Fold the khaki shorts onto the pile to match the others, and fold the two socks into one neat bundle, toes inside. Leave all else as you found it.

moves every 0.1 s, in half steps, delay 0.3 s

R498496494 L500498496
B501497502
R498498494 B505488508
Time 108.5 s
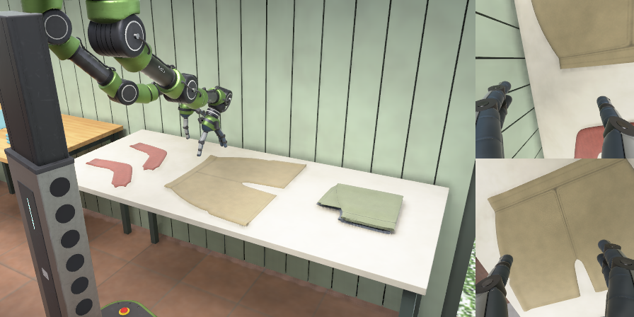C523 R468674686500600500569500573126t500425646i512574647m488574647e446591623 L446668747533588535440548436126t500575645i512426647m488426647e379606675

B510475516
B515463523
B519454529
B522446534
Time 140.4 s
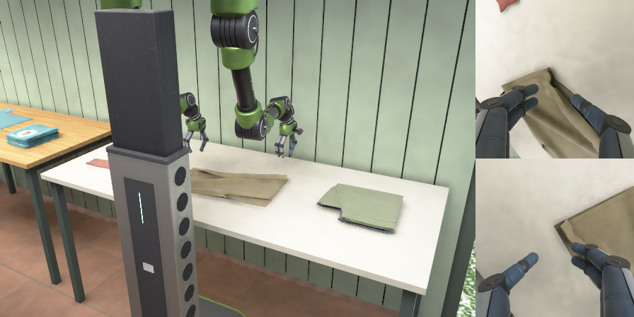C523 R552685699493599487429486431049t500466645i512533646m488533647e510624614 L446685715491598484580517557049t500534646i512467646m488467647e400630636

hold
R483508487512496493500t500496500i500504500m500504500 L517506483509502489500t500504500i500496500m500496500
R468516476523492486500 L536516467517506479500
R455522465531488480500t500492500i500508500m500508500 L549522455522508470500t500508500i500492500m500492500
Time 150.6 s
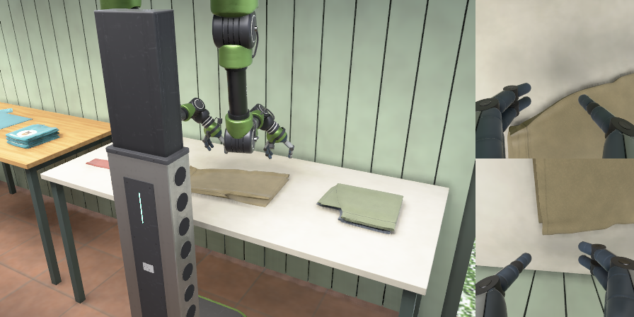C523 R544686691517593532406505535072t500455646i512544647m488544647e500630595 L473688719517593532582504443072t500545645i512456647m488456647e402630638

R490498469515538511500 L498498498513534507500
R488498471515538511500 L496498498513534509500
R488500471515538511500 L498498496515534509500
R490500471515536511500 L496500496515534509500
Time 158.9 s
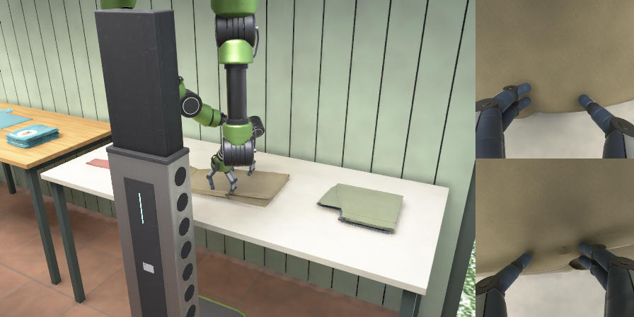C523 R479708654500600500591500459072t500455646i512544647m488544647e498628564 L500709701500600500409500541072t500545645i512456647m488456647e447614659

R498514498 L498512500
R498496498 L498498498
Lt500499500
hold
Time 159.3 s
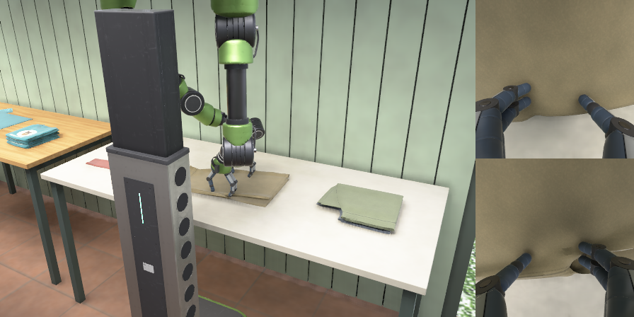C523 R479710654500600500591500459072t500455646i512544646m488544647e498628565 L500711701500600500409500541072t500546645i512456646m488456646e449613660

hold
Ri500499500
hold
hold
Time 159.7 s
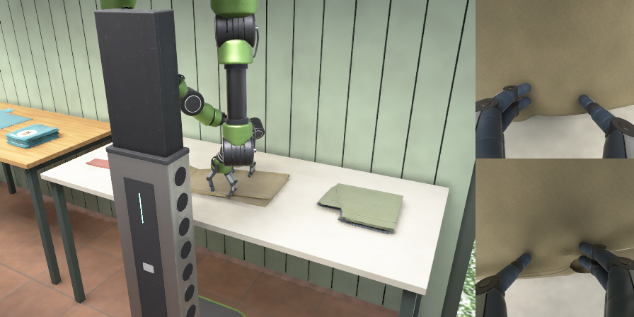C523 R479710654500600500591500459072t500455646i512544646m488544647e498629565 L500710701500600500409501541072t500545645i512456646m488456646e449613660

R500502500i500500501 L498502500
R500506500
R500508500 L498504500t500499501
R498508498
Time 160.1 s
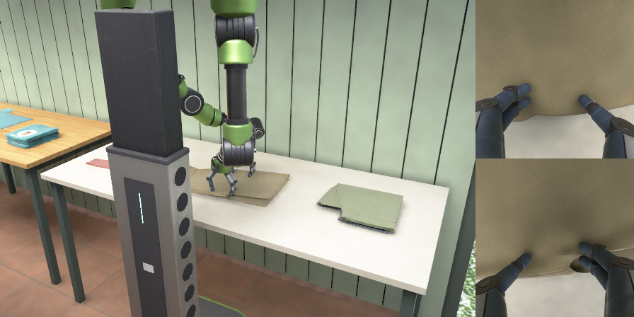C523 R479710654500600500591500459072t500455646i512544646m488544647e498628564 L500710701500600500409500541072t500545645i512456646m488456646e449613660

hold
Lt500499500
R500504500
Rt500501500i500499500m500499500 L498504498i500501500m500501500
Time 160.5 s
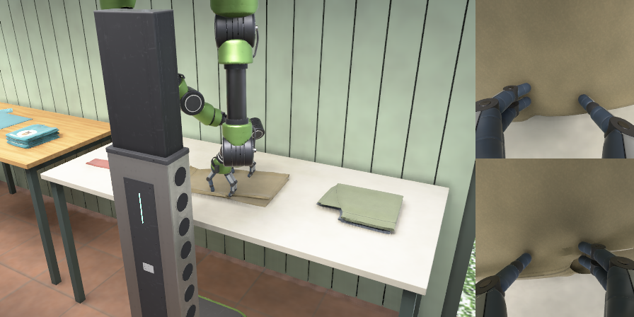C523 R479710654500600500591500459072t500455645i512544647m488544647e498628565 L500710701500600500409501541072t500545646i512456646m488456646e449612660

Rt500508500i500494500m500494500 Lt500491499i500508500m500508500
Rt500515498i500490499m500489499 Lt500482497i500514499m500514499
Rt500517498i500487499m500488499 Lt500479496i500517498m500517498
Rt500514498i500487499m500489499 Li500515498m500515498
R498504498t500507500 L494504500t500493499i500511499m500510499
Ri500493500m500495500 Lt500498501i500506500m500505500
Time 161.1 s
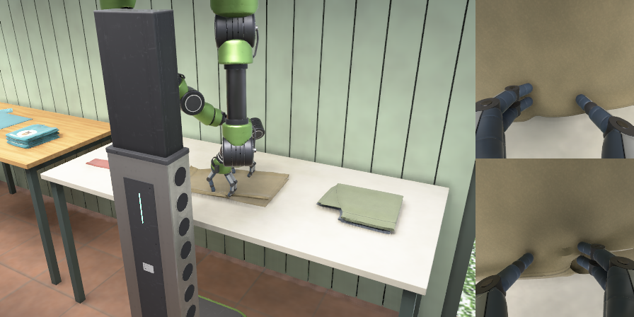C523 R479710654500600500591500459066t500458645i512543647m488541647e498629565 L501710701501600500409501541065t500541645i512458646m488459646e449612660

Rt500501501 Lt500501502i500503501m500502501
R498504498t500500501 L496504498t500502502
R498506498i500497501 Li500501501m500500501
Rm500500501 Lt500502501
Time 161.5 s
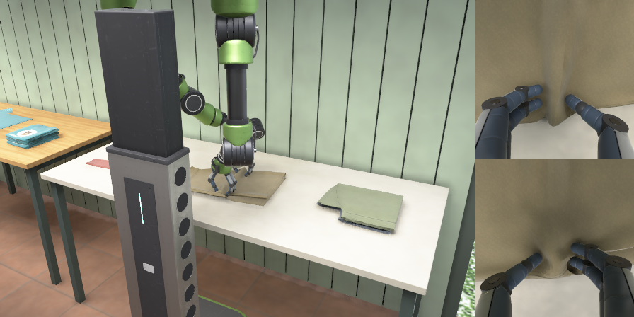C523 R480711654500600500591500459041t500473644i512532645m488529646e498629565 L501711701501600500409501541033t500524643i512474645m488475645e449612660

hold
R498504498t500499500 Lt500502501i500500501m500499501
Rt500496500i500500501m500503500 Lt500505501i500496501m500496501
Rt500492501i500504501m500507500 Lt500510501i500491501m500490501
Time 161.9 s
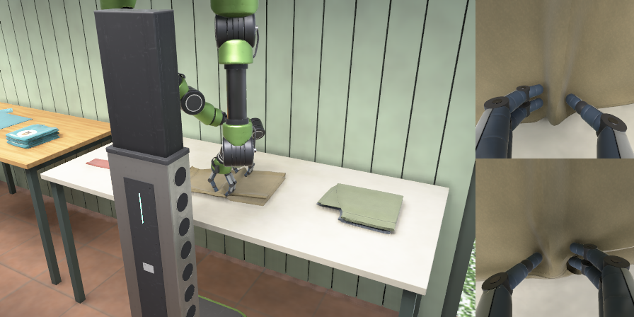C523 R480711654500600500591500459040t500472645i512531646m488528646e498629565 L501711701501600500409501541034t500526644i512475645m488475645e450612660

Rt500490500i500506500m500509500 Lt500512501i500488501m500487501
Rt500491500i500507500 Lt500511501i500488501m500488501
Rt500493500i500507501 Lt500509501i500489501m500489501
Rt500495500i500507501 Lt500507500i500491501m500491501
Ri500507501 Lt500506500i500492501
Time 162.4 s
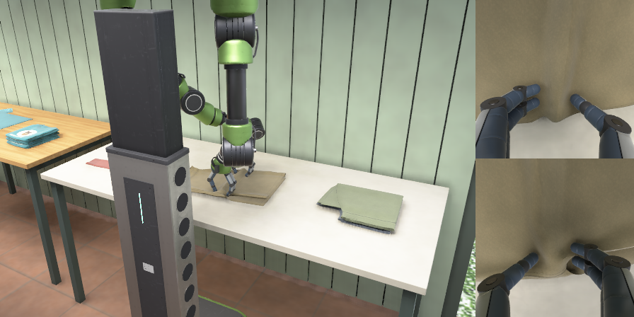C523 R479711654500600500591500459052t500465645i512533646m488535647e498629565 L501711701500600500409501541049t500534645i512468646m488468646e450612660

Rt500500501i500502501m500499500 L496504496t500499500i500499501m500500501
Rt500506500i500496501m500495500 Lt500491499i500506500m500506500
R498506496t500512499i500491500m500491499 Lt500483498i500511499m500511499
Rt500515497i500488499m500489498 L496506498t500481496i500515498m500515498
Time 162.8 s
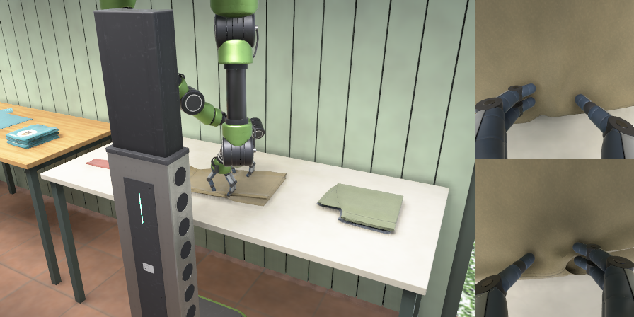C523 R479711654500600500591500459059t500460645i512536646m488537646e498629565 L501711701500600500409501541060t500540645i512463646m488463646e450612660

Rt500514497i500487498m500489498 Lt500486497m500513498
R498504498t500508499i500490499m500493499 Lt500493499m500508499
Rt500503500i500494500m500497500 Lt500499501i500504500m500503500
Rt500498501i500499501m500501501 Lt500504502i500499501m500499501
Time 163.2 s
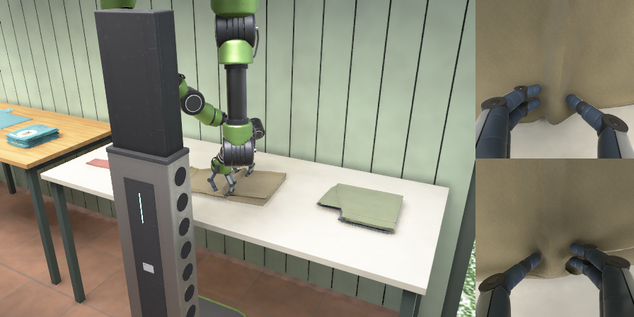C523 R480711654500600500591500459039t500472644i512529645m488528645e498629565 L501711701501600500409501541032t500523643i512474645m488474645e449612660

R498504498t500494502i500505502m500506502 Lt500509503i500494502m500494502
Rt500492502i500507502m500507502 Lt500512502i500491502m500491502
Rt500492502i500507502m500506501 Lt500511502i500491502m500491502
R500504498500500500500t500493501i500508501m500505500 L496504498t500509501i500491501m500491501
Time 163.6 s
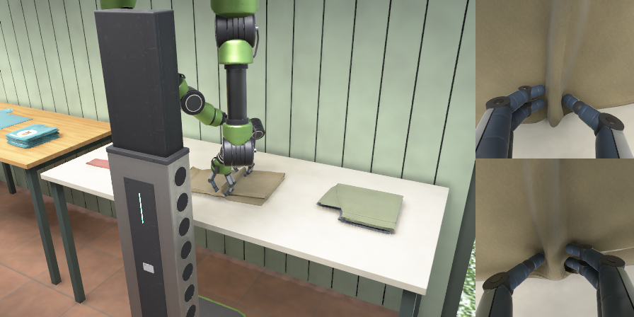C523 R479711654500600500591500459032t500476644i512524645m488524645e498629565 L501711701501600500409501541027t500522644i512477645m488477645e450612660

R500506498t500494501i500508502m500505500 Lt500507501i500492501
Rt500495501i500508502 Li500493501m500494501
Rt500500501i500502501m500499500 Lt500501500i500498501m500499501
Rt500507499i500496500m500494499 Lt500490498i500506499m500507499
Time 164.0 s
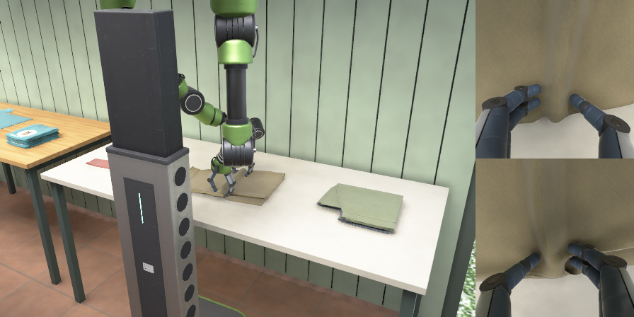C523 R479711654500600500591500459044t500469645i512528646m488530646e498629565 L500711701500600500409500541045t500532645i512470646m488470646e450612660

R500504496t500514496i500491498m500488498 Lt500481495i500514497m500514497
Rt500517495i500488498m500487497 Lt500476493i500518496m500518496
R498504498t500515496i500488498m500488498 Lt500482494i500516496m500515496
Rt500508499i500492499m500493499 L496502498t500492499i500509499m500509499
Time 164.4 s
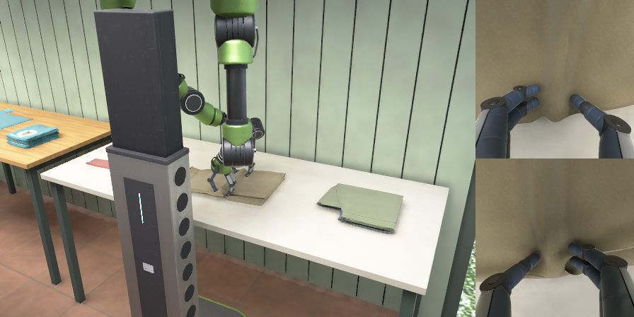C523 R479711654500600500591500459041t500471645i512528646m488529646e498629565 L501711701501600500409501541040t500529645i512471646m488471646e450612660

R496504498t500501501i500496500m500497500 L496502498t500500502i500503501m500503501
R498504498t500498502i500499501m500500501 L496502498t500503503i500500502m500500502
Rt500497502i500500502m500501502 L496504498t500504503m500499502
Rt500497502i500501502 L496506498t500504503i500499502m500498502
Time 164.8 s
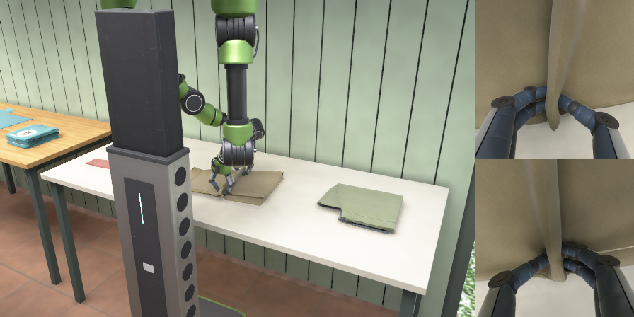C523 R480711654500600500591500459016t500485642i512517644m488518644e498629565 L501711701500600500409500541009t500511640i512485643m488486643e450612660

R498506498t500497502m500501501 Li500498502
L496506498
R498506498 Lt500503501
Rt500496501i500503501m500503501 L496506498t500505501i500495501m500495501
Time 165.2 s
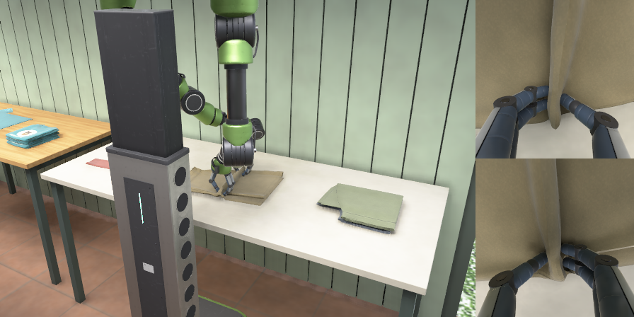C523 R480711654500600500591500459019t500482644i512518645m488518646e498628565 L501711701500600500409500541012t500515644i512486645m488486645e450612660

Rt500493501i500506501m500505501 Lt500509502i500492502m500491502
Rt500492501i500507501m500506501 L496504498t500510502i500490502m500490502
R498504498t500493501i500507502m500506501 Lt500509502i500490502m500490502
Rt500494501i500507502m500506501 Lt500508502i500490502m500491502
Rt500494501i500507502 Lt500507501i500491502m500492501
R500506496t500495501i500508502m500505500 Lt500507501m500493501
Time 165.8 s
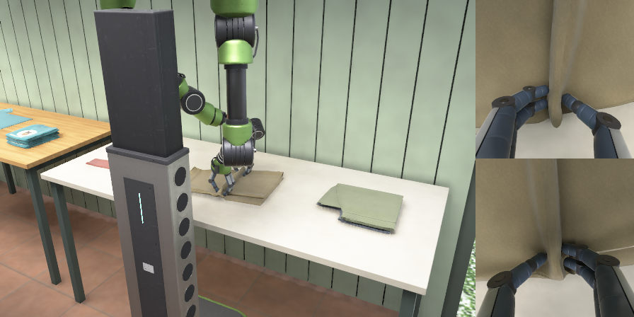C523 R479711654500600500591500459025t500478644i512520645m488521646e498629565 L501711701500600500409500541021t500520644i512482645m488482645e450612660

Rt500499501i500503502m500501500 Lt500501500i500498501m500499501
Rt500507499i500496500m500493499 Lt500492498i500504499m500505499
Rt500516495i500489497m500486496 L496504498t500485496i500510498m500511498
Rt500521492i500485496m500482495 Lt500480493i500514496m500515496
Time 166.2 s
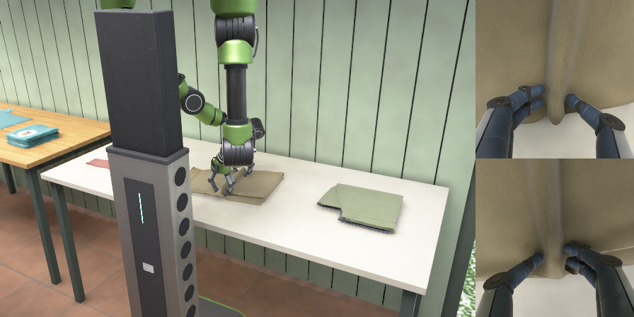C523 R479711654500600500591500459033t500474645i512523645m488525646e498629565 L501711701500600500409500541034t500526645i512476646m488475646e450612660

R498504498t500517493i500486496m500485495 L496504498t500482493i500514496m500515496
Rt500510497i500491498m500491498 Lt500490496
R498502498t500503501i500496500m500496500 L496502498t500497501i500505500m500504500
R498504498t500499502i500499501m500499501 L496504498t500500502i500502501m500501501
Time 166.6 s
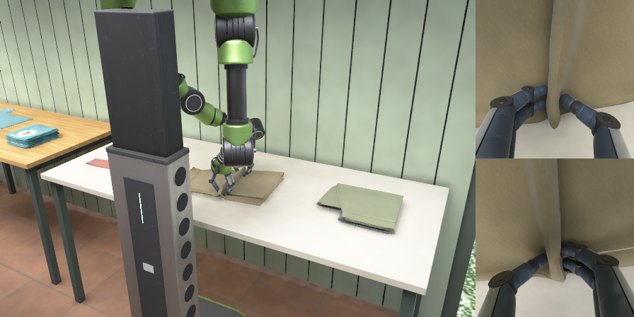C523 R480711654500600500591500459012t500486641i512515644m488515644e498629565 L501711701500600500409500541012t500513642i512484644m488484644e450612660

Rt500498502i500500501m500500501 Lt500502502i500500501m500500501
R498506498t500497502i500500501m500501501 Li500500501
Ri500501501m500501501 Lt500501501m500500501
Rt500496501i500502501m500503501 Lt500503501i500498501m500498501
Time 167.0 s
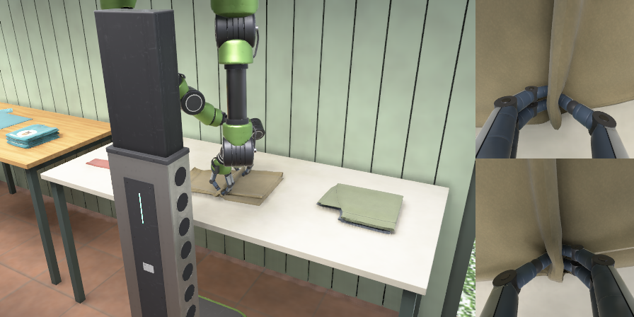C523 R479711654500600500591500459006t500489642i512512644m488512644e498629565 L501711701500600500409500541007t500511642i512486644m488487644e450612660

Rt500495502i500504502m500504502 Lt500505502i500497502m500497502
Rt500495503i500504503m500505502 Lt500506502m500496502
Rt500497502i500504502m500503501 Lt500504502i500497502
Rt500507497i500496499m500494498 L496506498t500494498i500503499m500504499
R500506498t500516493i500489496m500486495 Lt500485493i500510496m500511496
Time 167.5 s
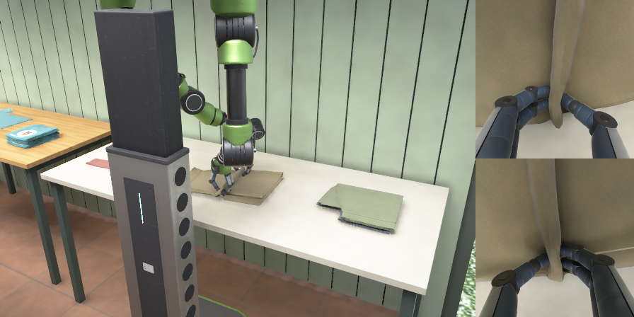C523 R479711654500600500591500459011t500485644i512513644m488514645e498629565 L501711701500600500409500541011t500515644i512486645m488486645e450612660

Rt500518491i500487495m500484494 L496504498t500481491i500513495m500514495
Rt500518491i500486495m500485494 Lt500482491i500515494m500515494
Rt500518491i500486495m500485494 Lt500482491m500515494
L496504498i500515494
Ri500486494m500485493
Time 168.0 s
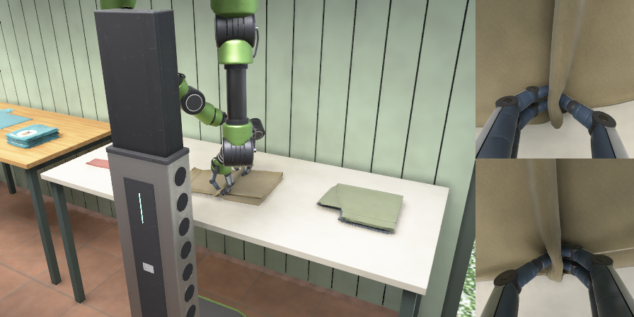C523 R479711654500600500591500459004t500489642i512511644m488511645e498629565 L501711701500600500409500541005t500511642i512488644m488489644e450612660

Rt500519490 L496506498
R498506496 Lt500482491m500515494
hold
L496504498
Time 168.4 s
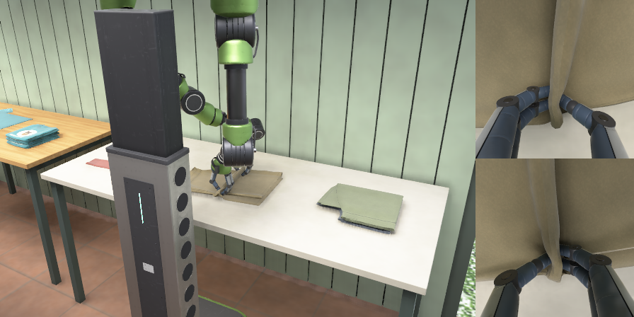C523 R479711654500600500591500459003t500490642i512510644m488510644e498629565 L501711701500600500409500541004t500510642i512489644m488489644e450612660

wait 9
R498502498
R498492498e500488500 L496494498e504484502
R498476498e500470500 L496476498e504466502
R498456498e500454500 L496454498e500454500
R498440498t500518491e500446498 L498438500e494452496
R498436496m500485494e500446496 L496434498e492454497
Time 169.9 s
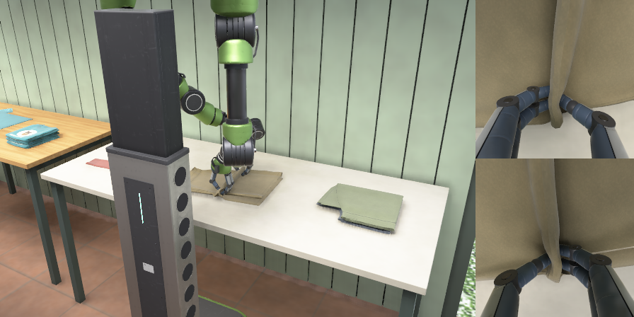C523 R479710654500600500591500459003t500490642i512510644m488510644e498628565 L501711701500600500409500541004t500510642i512489644m488489644e450612660

R498440498e500448498 L496440498e498450498
R498450498e500448502 L498448498e506444504
R498466500t500519490i500486494e498454506 L498464500e517440509
hold
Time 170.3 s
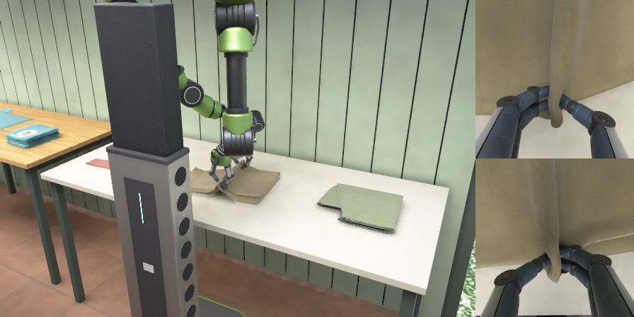C523 R479700654500600500591500459003t500490642i512510644m488509644e498620564 L500700701500600500409500541004t500511642i512489644m488490644e449604660

hold
hold
hold
hold
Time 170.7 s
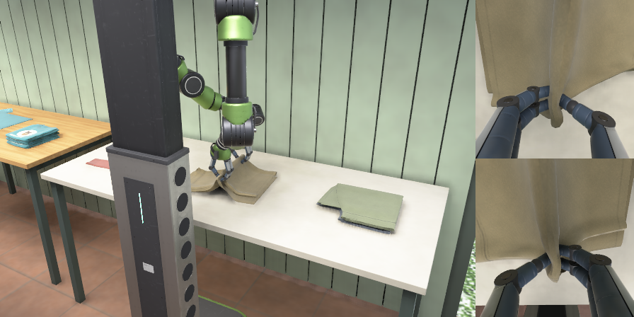C523 R479695654500600500591500459003t500489642i512510644m488509644e498612565 L500695701500600500409500541004t500511642i512489644m488490644e450595660

hold
hold
R500496500 L500492498
R500490500500498500500 L500484498500500498500
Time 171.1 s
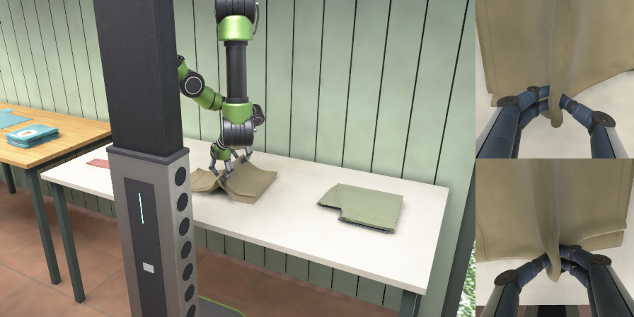C523 R479695654500600500591500459003t500489642i512510644m488509644e498612565 L500695701500600500409500541004t500511642i512489644m488490644e450595660

R500482500 L498478498498500496500
R498476498500498498500 L496474500498500494500
R498470498500500496500 L496468500497500492500
R498466496498500496500 L498464498497500490500
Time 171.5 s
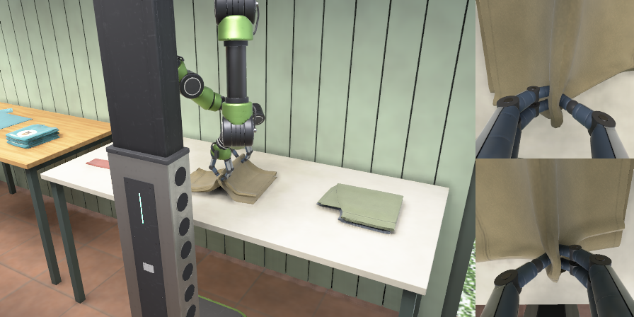C523 R480694654500600500591500459003t500489642i512510644m488509644e498612565 L501694701501600500409501541004t500511642i512489644m488490644e449595660

R500460496498500494500 L496460498495498490500
R500454496498498494500 L496456498493498488500
R500450496497498492500 L496450498493498486500
R500446498495498492500m500485493 L496448498493500482500
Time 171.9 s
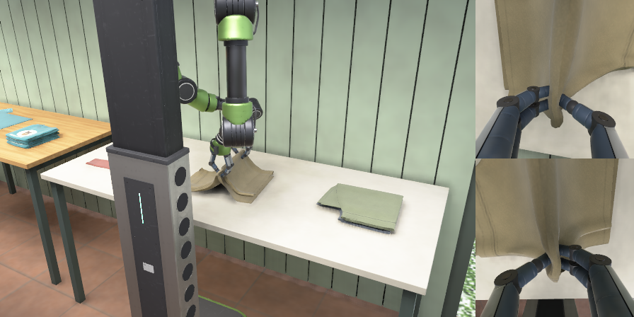C523 R480690654502600500592498460003t500489642i512510644m488509645e498611564 L500689701505600498409505541004t500511642i512489644m488490645e443600657

R500444496495498490500 L496444498493498480500
R500442496495498490500 L496440502493498478500
R502444496495496488500 L496440500492496476500i500515494
R504446496493496486500 L494442500492494474500
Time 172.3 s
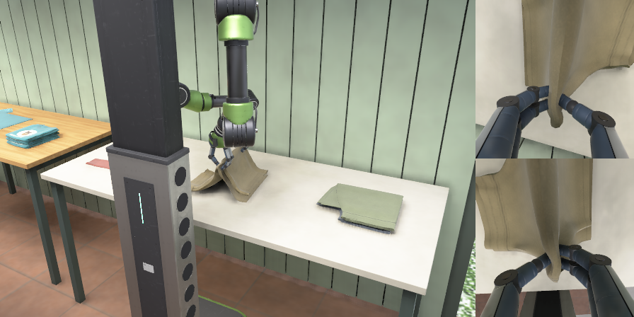C523 R480680654506600498592493461003t500490642i512510644m488509645e499611563 L500680701514599494409516539004t500510642i512489644m488489645e436604655

R506446496493494482500 L492446501494490470500
R508448495493492482500 L492446501496488468500t500481491m500516493
R510448495493490480500 L490448499498486468500i500516493
R510452493493488482500 L490450497498484470500
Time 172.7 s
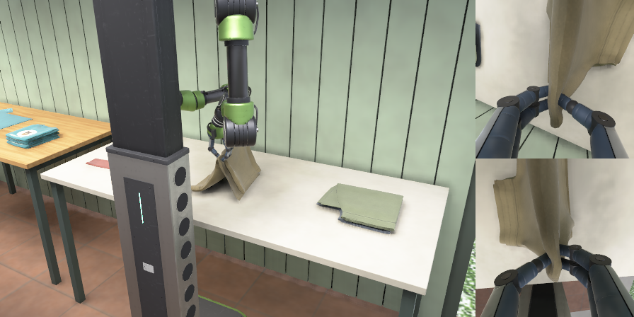C523 R481670653514599495592486463003t500490642i512510644m488509645e500611563 L500669701529595490412530536004t500510642i512489645m488489645e428607653

R511454491493486480500 L488456497498484472500
R515458489495484482500 L490460497496484474500
R521460487497480480500 L488462495496480478500
R527462482497476482500 L487462493495476480500
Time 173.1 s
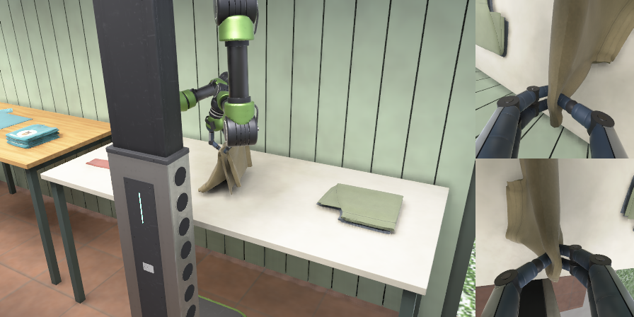C523 R483662652525597492592474470003t500490642i512510644m488509645e500612566 L499660701547588492416547527004t500509642i512488645m488489645e419610649

R535464478499472480500 L487464489497472482500m500517492
R542464475499468480500 L487466485497470482500
R548468475501464480500 L485470479499466484500
R550470474501462482500 L486472477499464486500
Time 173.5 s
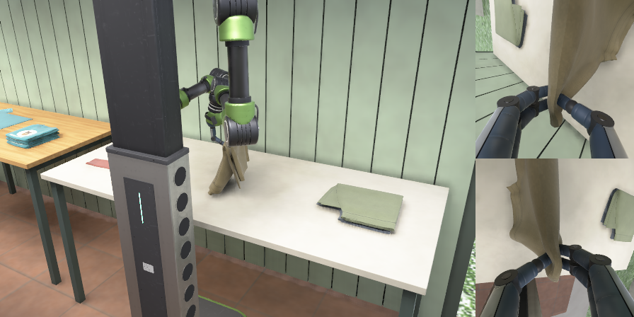C523 R488655650536593494591463482003t500490642i512510644m488509645e501612567 L497654700559581497421559516004t500509642i512488645m488489645e413612645

R551474476503462482500 L488476475499464488500
R551478476503464482500 L490480475499464490500
R553482478503464480500 L492484472499464490500
R555484480503464480500 L492486468499464490500
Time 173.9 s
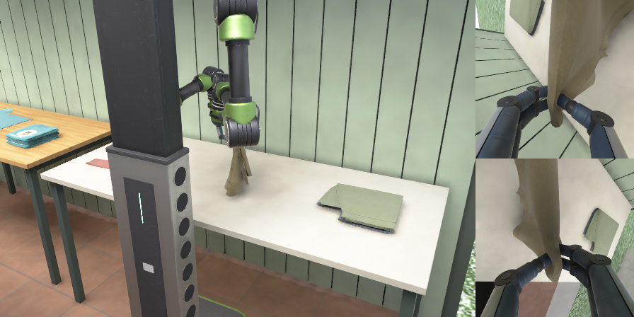C523 R497649646547588504588453502003t500490642i512510644m488509645e502611563 L495648697566575510425566499004t500509642i512488645m488489645e407613640

R557486482502462478500 L492486466497464490500
R559488484502462478500 L493486462497466492500
R561490486503462480500 L495488460497466492500
R561492488505462484500 L497490456497466492500
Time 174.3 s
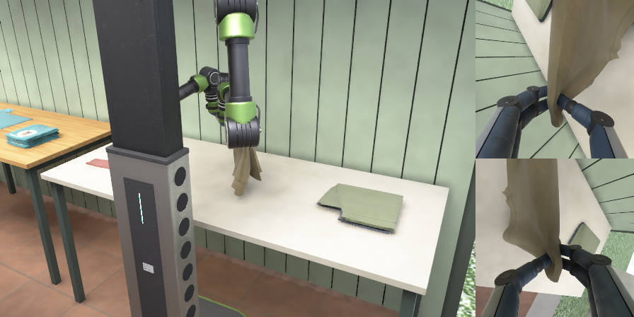C523 R506646643554582517580443520002t500490642i512510644m488509645e502609555 L494645693566571524431570483004t500509642i512488645m488489645e401613636

R561492488505462488500 L499490454495466492500
R557492490503462490500 L501492452496466494500
R558494492501462492500 L503494450496466496500
R556496494502462496500 L505496450496466496500
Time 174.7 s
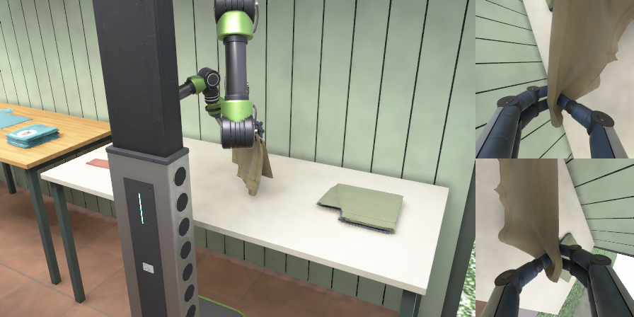C523 R518644642557576532567435536002t500490642i512510644m488509645e498606546 L494644686562569537439573468004t500509642i512488645m488489645e396613633

R554498494500462498500 L507496451496468496500
R550498495500464498500 L507496455496470496500
R546498495500468498500 L509496457498472498500
R542496497500472498500 L509496459498476498500
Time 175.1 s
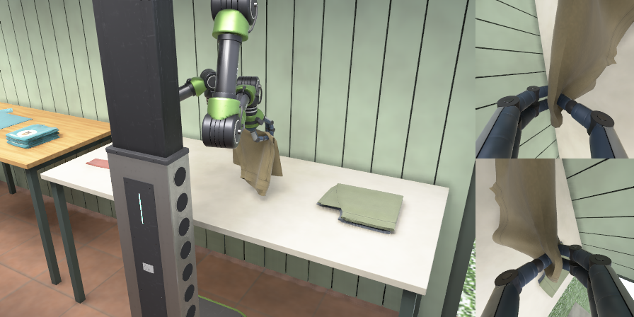C523 R528644641550573546555432549002t500490642i512510644m488509645e487603542 L494643678555568548449573454003t500509642i512488645m488489645e393613633

R536496498500476500500 L510498463498478498500
R532496498500478500500 L508498467496482498500
R526496498500480500500 L506498472496484498500
R522498498500484498500 L504498474496486498500
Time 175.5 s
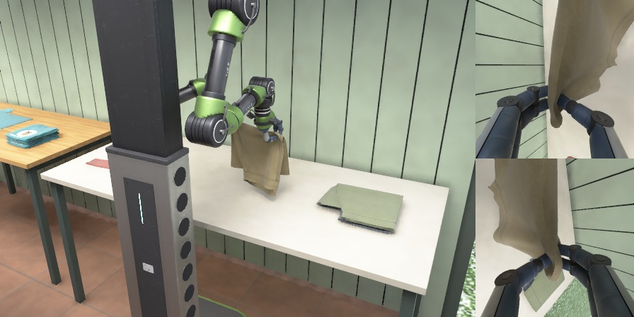C523 R536643640541573555544432559002t500490642i512510644m488509645e476604547 L496642671547568556459573446003t500509642i512488645m488489645e395613634

R516500499500488498500 L503498480498488498500
R514500499500492498500 L503498484
L501498490500496500500
R502498500500498500500
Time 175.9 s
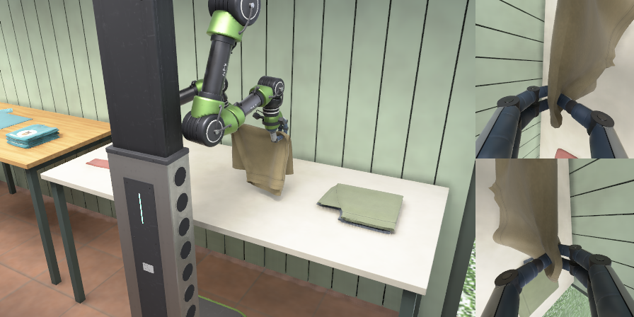C523 R541643640534573559537432563002t500490642i512510644m488509645e472605554 L497642666542569559465572440003t500509642i512488645m488489645e397613635

hold
R498498498
hold
hold
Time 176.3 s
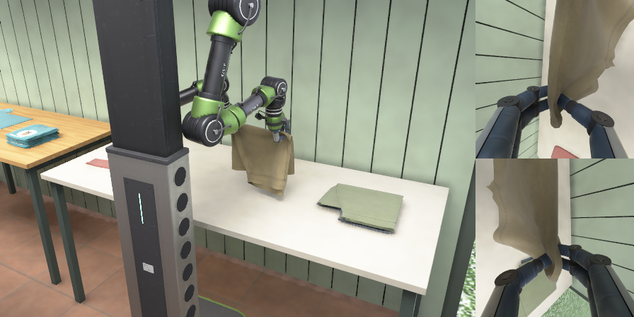C523 R542643640532573560535432564002t500490642i512510644m488509645e472606556 L498642664540569560467572439003t500509642i512488645m488489645e398613635

hold
hold
hold
hold
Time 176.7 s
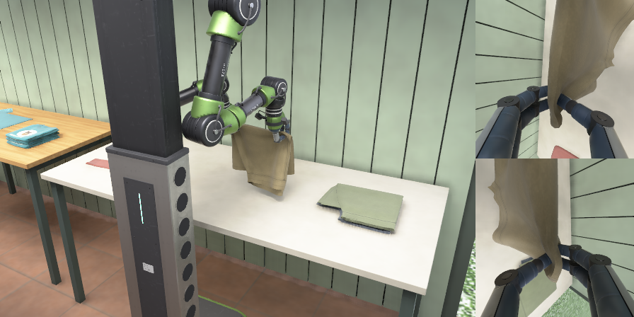C523 R542643640532573560535432564002t500490642i512510644m488509645e472606556 L498642664540569560467572439003t500509642i512488645m488489645e398613635

hold
hold
hold
hold
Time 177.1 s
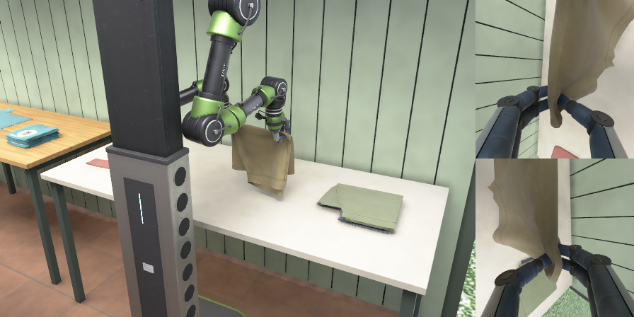C523 R542643640532573560535432564002t500490642i512510644m488509645e472606556 L498642664540569560466572439003t500509642i512488645m488489645e398613635

hold
hold
hold
hold
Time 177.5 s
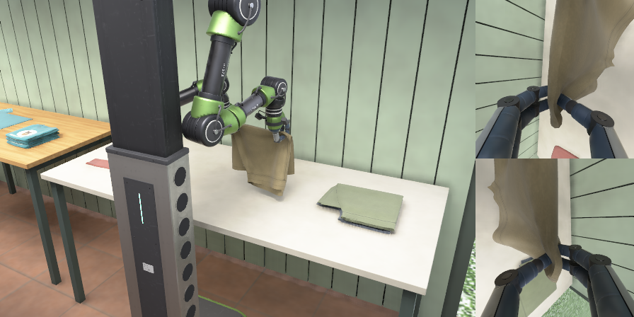C523 R542643640532573560535432564002t500490642i512510644m488509645e472606556 L498642664540569560466572439003t500509642i512488645m488489645e398613635

hold
hold
hold
hold
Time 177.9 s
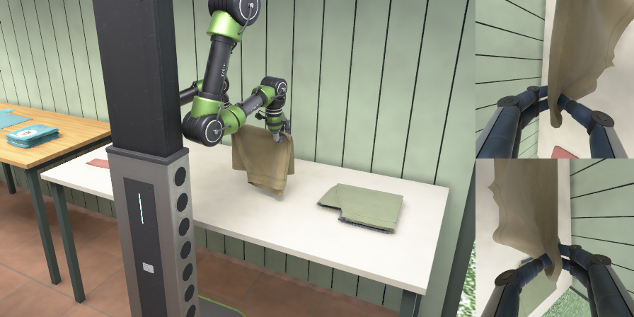C523 R542643640532573560535432564002t500490642i512510644m488509645e472606556 L498642664540569560466572439003t500509642i512488645m488489645e398613635

hold
hold
hold
hold
